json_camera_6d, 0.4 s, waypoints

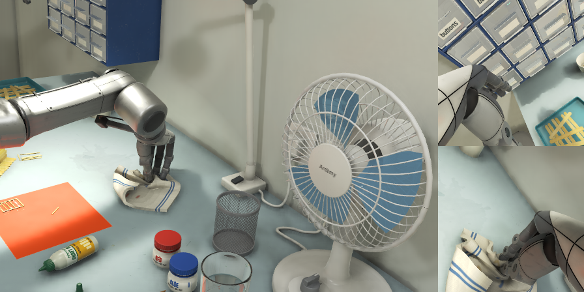R -152 63 1191, -9 88 46, 25 -43 87, 0, tips 16 38 135, 27 53 135, 9 55 136, -11 51 132. L -602 -411 1488, -10 89 44, -79 20 -58, 104, tips 9 10 133, 25 -112 135, 7 -113 135, -11 -113 131. Camera 618, 9 -89 -44
{"right": {"position": [-0.152, 0.063, 1.191], "rotation": [-0.963, -0.198, 0.183, 0.253, -0.429, 0.867], "gripper": 0.000, "thumb": [0.016, 0.038, 0.135], "index": [0.027, 0.053, 0.135], "middle": [0.009, 0.055, 0.136], "ring": [-0.011, 0.051, 0.132]}, "left": {"position": [-0.602, -0.411, 1.488], "rotation": [0.607, 0.405, -0.684, -0.789, 0.201, -0.581], "gripper": 0.104, "thumb": [0.009, 0.010, 0.133], "index": [0.025, -0.112, 0.135], "middle": [0.007, -0.113, 0.135], "ring": [-0.011, -0.113, 0.131]}}

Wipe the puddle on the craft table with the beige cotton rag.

{"right": {"position": [-0.200, 0.046, 1.218], "rotation": [-0.963, -0.197, 0.182, 0.252, -0.429, 0.868], "gripper": 0.000, "thumb": [0.021, 0.078, 0.116], "index": [0.018, 0.031, 0.124], "middle": [0.005, 0.041, 0.128], "ring": [-0.011, 0.051, 0.132]}, "left": {"position": [-0.602, -0.411, 1.488], "rotation": [0.607, 0.404, -0.684, -0.789, 0.202, -0.580], "gripper": 0.104, "thumb": [0.009, 0.010, 0.133], "index": [0.025, -0.112, 0.135], "middle": [0.007, -0.113, 0.135], "ring": [-0.011, -0.113, 0.131]}}
